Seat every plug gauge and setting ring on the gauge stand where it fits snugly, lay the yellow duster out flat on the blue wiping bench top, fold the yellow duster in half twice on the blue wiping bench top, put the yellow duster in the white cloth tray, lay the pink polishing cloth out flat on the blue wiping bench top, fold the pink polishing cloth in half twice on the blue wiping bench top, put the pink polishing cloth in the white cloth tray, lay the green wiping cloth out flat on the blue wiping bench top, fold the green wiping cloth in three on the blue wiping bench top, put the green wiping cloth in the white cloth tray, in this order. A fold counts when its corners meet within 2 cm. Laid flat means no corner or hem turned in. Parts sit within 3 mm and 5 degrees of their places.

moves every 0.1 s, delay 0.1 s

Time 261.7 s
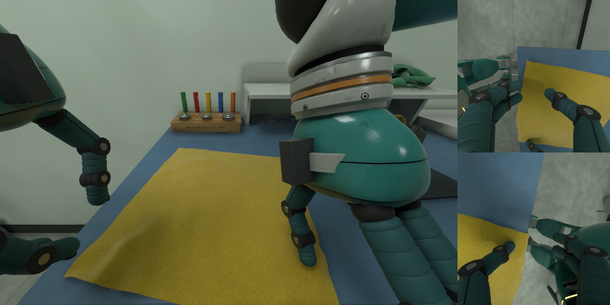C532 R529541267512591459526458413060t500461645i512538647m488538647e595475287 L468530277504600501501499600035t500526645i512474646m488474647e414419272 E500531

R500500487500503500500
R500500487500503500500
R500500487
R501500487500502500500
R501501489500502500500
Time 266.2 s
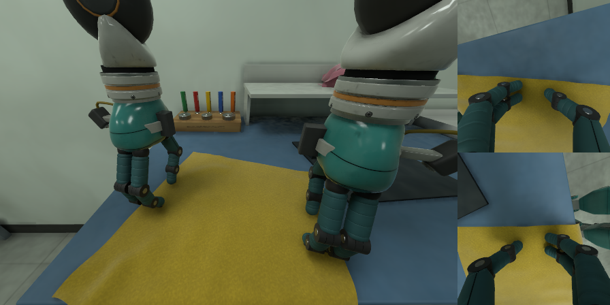C532 R534546287499600498472498404035t500474646i512526647m488525647e607471281 L475546304499600498527502596034t500525645i512474646m488474647e425436287 E500531

Lt500503501
hold
hold
R500501501 L499502501t500503501
R500502503 L499503502
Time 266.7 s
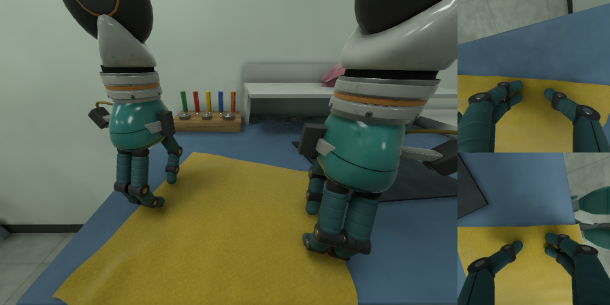C532 R534546287499600498472498404035t500474646i512526647m488525647e607471281 L475546304499600498527502596034t500526645i512474646m488474647e425436287 E500531

R499502506500498500500 L497503503500498500500t500504501
R498501510500497500500t500498500 L496503504500496500500
R498501515500496500500 L494503505499496500500
R497501517500495500500 L493503506499496500500
R496500517500495500500 L492503506499495500500t500504502
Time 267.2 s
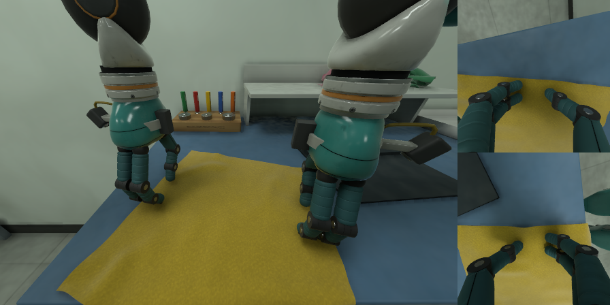C532 R533546292500600498477498403034t500474645i512526647m488525647e606471282 L474546306500600498523502597035t500526645i512474646m488474647e424436287 E500531

R496500517500495500500 L492503506499495501500i500501500
R496500518500495500500t500498501 L493503507499495501500
R496499517500496500500 L494503507499495501500
R496500517500496500500 L494503506499495500500
R495501516500495500500 L493503505499495500500
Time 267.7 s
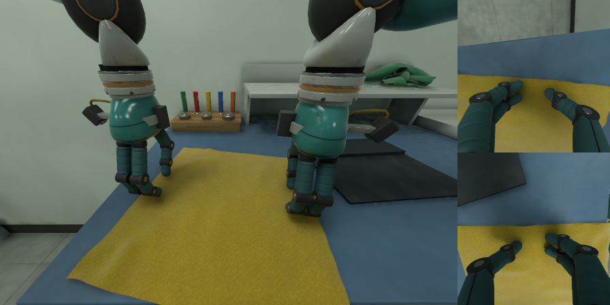C532 R531546300500600497485498401036t500472646i512526647m488525647e602471284 L471546309500600498515502599035t500527646i512475646m488474647e422437286 E500531

R496501516500495500500 L493504505499495500500t500503501
R497501515500495500500 L493504505499495501500
R497501515500496500500 L493504506499495501500t500503500
R496501515500496500500 L493504506499495500500
R496501515500496500500t500499500 L493503505499495500500
